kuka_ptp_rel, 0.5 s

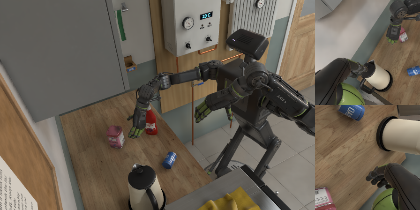R joints 85 27 -61 75 57 -93 -57, 637 -206 1128, 45 -60 -66, 22 79 -57, 77, tips 15 1 124, 21 93 126, 4 93 125, -13 94 122, -27 93 108. L joints 131 45 -83 78 114 -89 2, 471 204 1385, 4 -5 -100, -75 66 -7, 96, tips 15 12 123, 21 -106 124, 4 -106 125, -13 -107 122, -28 -104 102. Torso joints 465. Base. Camera 977 678 2002, -39 -68 -62, -82 56 -9

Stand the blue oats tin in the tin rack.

R: PTP_REL {A1 5.86, A2 -3.60, A3 -12.39, A4 -4.61, A5 26.91, A6 2.09, A7 -6.22}
R: GRIP(77.2)
L: PTP_REL {A1 -0.10, A2 0.06, A3 0.05, A4 0.11, A5 -0.05, A6 0.05, A7 0.02}
